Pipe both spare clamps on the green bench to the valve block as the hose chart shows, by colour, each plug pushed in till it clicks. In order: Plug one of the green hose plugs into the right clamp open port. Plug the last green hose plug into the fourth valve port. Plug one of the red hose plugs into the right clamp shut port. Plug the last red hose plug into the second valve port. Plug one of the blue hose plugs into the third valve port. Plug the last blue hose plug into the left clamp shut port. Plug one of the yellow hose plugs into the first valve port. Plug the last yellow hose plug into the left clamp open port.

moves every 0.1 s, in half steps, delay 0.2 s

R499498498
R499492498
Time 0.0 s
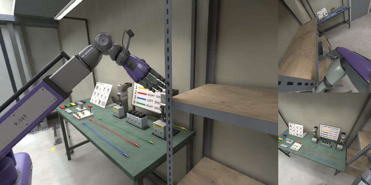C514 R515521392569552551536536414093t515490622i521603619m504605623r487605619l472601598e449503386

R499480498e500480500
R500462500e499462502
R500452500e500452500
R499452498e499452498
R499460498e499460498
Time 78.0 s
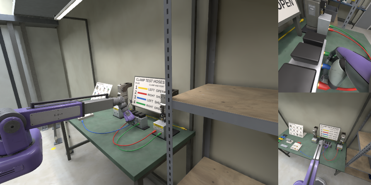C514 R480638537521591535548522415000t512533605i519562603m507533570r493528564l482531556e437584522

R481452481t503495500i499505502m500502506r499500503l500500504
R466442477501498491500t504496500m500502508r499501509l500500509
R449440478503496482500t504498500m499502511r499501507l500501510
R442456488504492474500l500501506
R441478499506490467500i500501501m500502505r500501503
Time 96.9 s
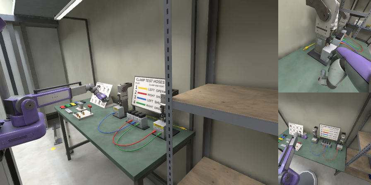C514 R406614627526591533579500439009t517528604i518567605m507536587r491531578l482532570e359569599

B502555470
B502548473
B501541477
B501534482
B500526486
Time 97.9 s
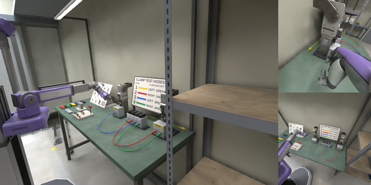C514 R409614642531591529569500427009t517528604i518567605m507536587r491531578l482532570e359569624

R504500501496496501500
R511502501492490502500
R520506502487480504500
R526510504480474504500
R531510505478470505500
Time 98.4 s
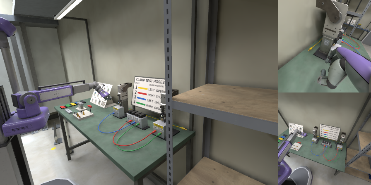C514 R411615643527593526574498432009t517528604i518567605m507536587r491531578l482532570e361569625

R533510506476470505500
R531510505477470507500
R531510507476470505500
R531510507478470505500
R533510506478470505500
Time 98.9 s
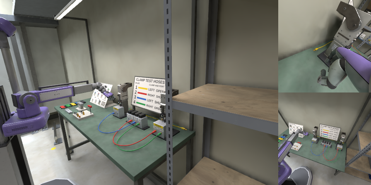C514 R419618645517598512589490455009t517528604i518567605m507536587r491531578l482532570e369571627

R531512505477470507500
R531512507477468507500
R531512507477468507500
R531510507478468505500
R531510507478470505500
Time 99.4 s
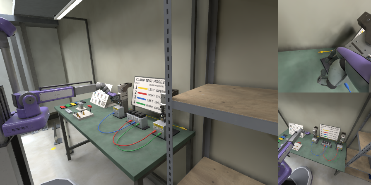C514 R427622646510599496598489483009t517528604i518567605m507536587r491531578l482532570e378573629

R531510507476470505500
R531512507477470507500
R531512507479470506500
R535512504478470505500
R538512501478470503500
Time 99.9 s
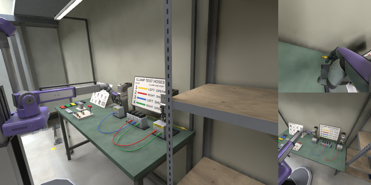C514 R435625648508597478599494511009t517528604i518567605m507536587r491531578l482532570e388575633

R541512496479470500500
R541512491480472498500
R543514485482474495500
R547516482484476495500
R548516479486478494500
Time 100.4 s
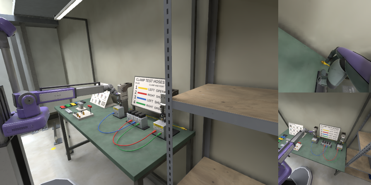C514 R446629647515592463593499537009t517528604i518567605m507536587r491531578l482532570e397579633

R552516478485476492500
R552516478484476490500
R550516478486476490500
R540512479489482493500
R529508485493486496500
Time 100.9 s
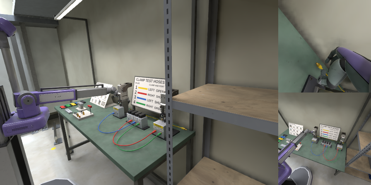C514 R459633642530584455584500555009t517528604i518567605m507536587r491531578l482532570e405585629

R514502491495492497500
hold
hold
hold
R510510493
R522524489
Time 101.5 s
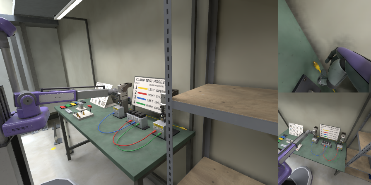C514 R463635640534582454580500560009t517528604i518567605m507536587r491531578l482532570e408587627

R531536484
R529538485
R523538487
R514532490
R506526492
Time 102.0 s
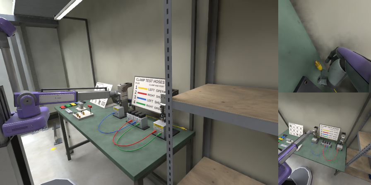C514 R469642638534582454580500560009t517528604i518567605m507536587r491531578l482532570e414595625

R502522493
R501514496
hold
Ri500501501
Rt500504500i500498501
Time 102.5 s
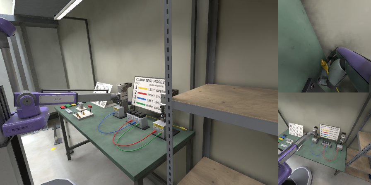C514 R471647637535582454580500560009t517528604i518567604m507536587r491531578l482532570e415599624

Rt500505500i500496500
hold
Rt500503500
Ri500496500
hold
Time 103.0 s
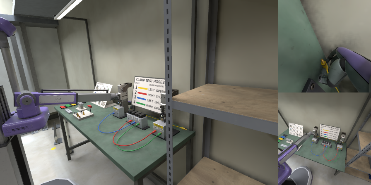C514 R471647637535582455580499560003t517533604i518565604m507536587r491531578l482532570e415599624

Rt500502500
Rt500502500i500496500
Rt500502500
Rt500501500
Rt501502498i501496499m500500499
Rt502511493i503488493m500499496r500499496l501500498
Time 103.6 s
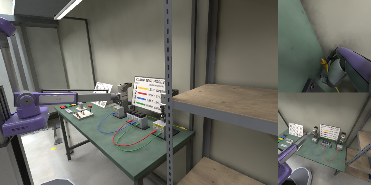C514 R471647637535582455580499560000t517535604i518563604m507536587r491531578l482532570e415599624

Rt503519487i505480487m500498496l501499496
Rt502520487i504480486m500498496r500499496l502499496
Rt503521487i504481488m500498496r500499496l502499496
Rm500498496r500499496l502500496
Rt504521486m500499496r500499496l501499496
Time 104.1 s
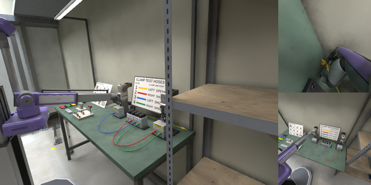C514 R471648637534582454580500560000t517536603i519560602m507534582r491530575l483531566e415599624

Ri504481488m500499496r500499496l501499496
Rm500499496r500499496l500499496
R498502499m500499496r500499496
R490498507m500499496r500499496
R477492522m500499496r500500496l500501499
R464486534502500501500
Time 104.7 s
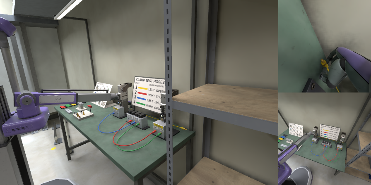C514 R471648637534582454580500560000t517537603i519561603m507532575r492528569l484530559e414599624

R455480543505500503500t503519486i504482489m500500497r500500497l500501499
R442478556509500508500t502515489i503486492m500500497r500500496l500501498
R430476565512500511500t502511493i502490495r500500496
R426468571516502512500t501510494i501492496m500501498
R426456567519502513500t501511493i502491495l501500501
